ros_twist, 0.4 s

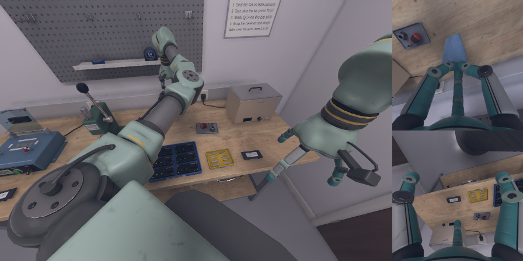R 378 -63 297, 0 0 -100, 0 100 0, 142, tips 0 -82 147, 71 41 147, -71 41 147. L 556 520 230, 1 0 -100, -78 62 -1, 0, tips 0 8 147, 5 -3 147, -9 -4 147. Camera 94 47 597, 57 39 -72, 56 -83 0

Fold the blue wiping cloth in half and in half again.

right_twist: {linear: {x: 0.000, y: 0.000, z: 0.000}, angular: {x: 0.00, y: 0.00, z: 0.00}}
right_gripper: {position: 0.142}
right_thumb: {thumb_x: 0.000, thumb_y: 0.000, thumb_z: 0.000}
right_index: {index_x: 0.000, index_y: 0.000, index_z: 0.000}
right_middle: {middle_x: 0.000, middle_y: 0.000, middle_z: 0.000}
left_twist: {linear: {x: -0.154, y: 0.045, z: 0.028}, angular: {x: -0.01, y: 0.01, z: -0.28}}
left_gripper: {position: 0.011}
left_thumb: {thumb_x: 0.000, thumb_y: 0.000, thumb_z: 0.000}
left_index: {index_x: 0.000, index_y: 0.000, index_z: 0.000}
left_middle: {middle_x: 0.000, middle_y: 0.000, middle_z: 0.000}
